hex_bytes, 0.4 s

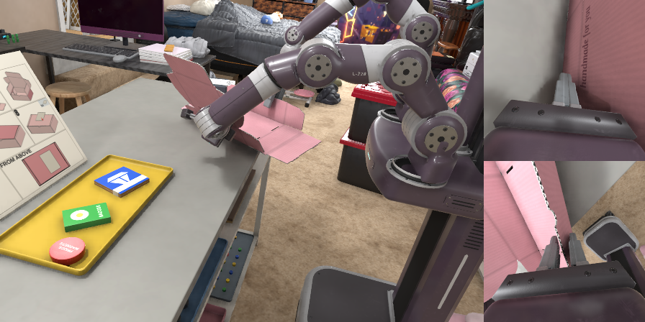R 134 380 1121, -24 96 -16, 79 29 54, 22. L -13 425 968, 13 48 87, 47 -80 37, 0. Base. Camera 1283, 5 47 88, 100 -10 0

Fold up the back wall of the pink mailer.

A3AAC26F77CC80983FDC87DD82885D8AA7D3717FFF800800800
